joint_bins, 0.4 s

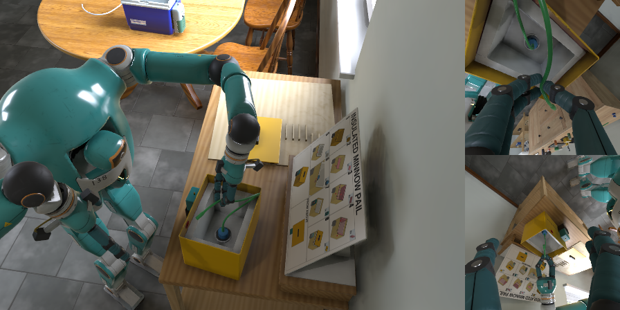R joints 95 75 -42 103 117 -102 -99, 404 -206 1223, 11 29 -95, -94 35 0, 126, tips 0 -75 146, 12 74 147, -12 74 147. L joints 94 47 -62 80 -74 90 12, 507 70 1065, -8 -30 -95, 74 -66 15, 0, tips 0 9 147, 12 -8 148, -12 -8 147. Torso joints 483. Base. Camera 834 -400 1942, -34 54 -77, 84 54 0

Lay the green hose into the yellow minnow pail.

128 128 128 128 128 128 128 255 128 128 128 128 128 128 128 128 128 113 127 131 124 122 115 81 0 128 128 128 128 128 128 128 128 128 128 128 128 128
